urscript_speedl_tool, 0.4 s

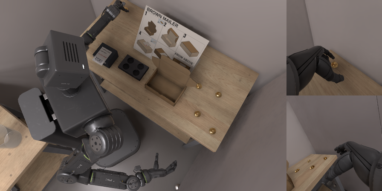R 105 1061 24, 45 37 82, 89 -21 -40, 81, tips 13 -10 103, 18 89 104, 3 90 105, -11 90 102, -24 88 86. L -132 1089 999, 60 72 35, 50 0 -86, 39, tips 12 -4 105, 13 -74 105, 5 -36 63, -8 -34 55, -18 -33 50. Base. Camera 1200, -1 95 32, 100 1 0

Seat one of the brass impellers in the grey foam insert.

speedl(in_tool([0.001, 0.000, 0.001, 0.00, 0.00, 0.00]), a=5) # right
rq_move(0) # right
set_thumb([0.000, 0.000, 0.000]) # right
set_index([0.000, 0.000, 0.000]) # right
set_middle([0.000, 0.000, 0.000]) # right
set_ring([0.000, 0.000, 0.000]) # right
set_little([0.000, 0.000, 0.000]) # right
speedl(in_tool([0.029, -0.077, 0.018, 0.02, 0.03, -0.04]), a=5) # left
rq_move(131) # left
set_thumb([0.000, 0.000, 0.000]) # left
set_index([0.000, 0.000, 0.000]) # left
set_middle([0.000, 0.000, 0.000]) # left
set_ring([0.000, 0.000, 0.000]) # left
set_little([0.000, 0.000, 0.000]) # left
set_base([0.000, 0.000, 0.000])
